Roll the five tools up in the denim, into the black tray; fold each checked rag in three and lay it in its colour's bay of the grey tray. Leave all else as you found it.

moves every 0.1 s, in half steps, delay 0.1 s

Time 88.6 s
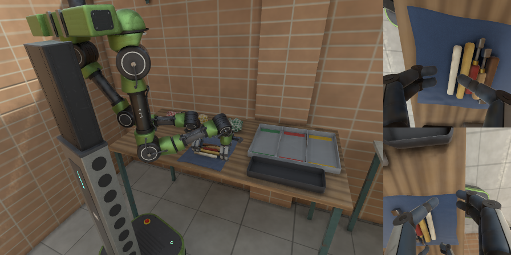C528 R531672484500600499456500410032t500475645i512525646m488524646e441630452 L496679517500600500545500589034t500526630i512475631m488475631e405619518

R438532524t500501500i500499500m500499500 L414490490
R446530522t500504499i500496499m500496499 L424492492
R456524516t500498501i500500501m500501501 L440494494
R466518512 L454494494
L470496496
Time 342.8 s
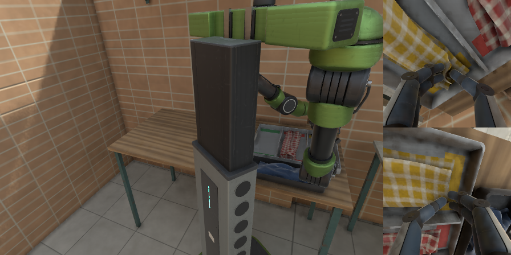C528 R652685479494598480479479405006t500488645i512511646m488511646e601637404 L684686543505600503475499597013t500515645i512486646m488485646e605609500

R498488500502500498500t500492500i500508500m500508500 L496488504t500508500i500491500m500492500
R498482500t500497500i500504500m500504500 L496482502t500503500i500497500m500497500
R498478500504500498500t500492500i500509500m500508500 L496478500t500507500i500493500m500493500
R500476502504500498500t500497500i500504500m500504500 L496474500t500503500i500497500m500496500
R500472504506500498500t500492500i500509500m500508500 L494472500t500507500i500493500m500493500
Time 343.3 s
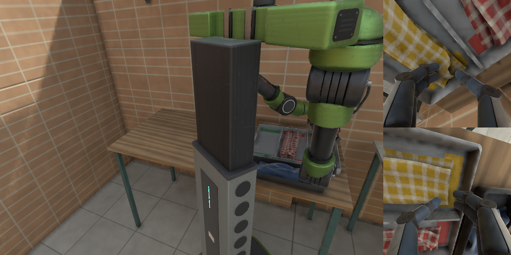C528 R652682479495598481479481404025t500478646i512521647m488521647e601637403 L684684544505600503475499597033t500526646i512476647m488476647e604610501

R498468506506498498500t500497500i500503500m500503500 L492468498t500503500i500496500m500496500
R498464510508496498500t500492500i500508500m500508500 L490462498t500506500i500493500m500493500
R496464510508494498500t500497500i500503500m500504500 L488458496t500503500i500497500m500496500
R498462512510494496500t500492500i500509500m500509500 L488456496500500502500t500506500i500494500m500494500
R498462512510494496500t500497500i500503500m500503500 L488456496t500503500i500497500m500497500
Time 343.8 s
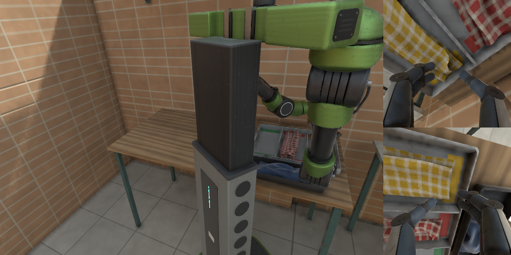C528 R652675481497599487481486403042t500470646i512529647m488529647e601637403 L682676544505600503475499597047t500533646i512469647m488468647e601613500

R498460512510494498500t500491500i500509500m500508500 L490456496t500507500i500493500m500494500
R498460512508496498500t500497500i500503500m500503500 L490456496500500502500t500503500i500496500m500497500
R498464510508496498500t500493500i500507500m500508500 L490460496t500506500i500494500m500494500
R498470510506496498500t500497500i500503500m500504500 L490466498t500503500m500496500
R498476508506496498500t500495500i500506500m500506500 L492472498498500502500t500504500i500496500m500496500
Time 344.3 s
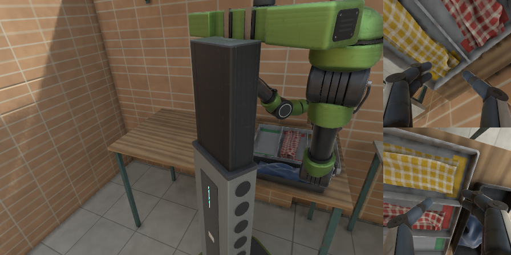C528 R652669484499600492483492402057t500462646i512536647m488537647e601637404 L681669543504600503475498597060t500539646i512462647m488462647e600614500

R498480506i500504500m500503500 L492478498
Rt500497500 Lm500498500
hold
hold
L498498500
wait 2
R502494492502498500500 L486494502
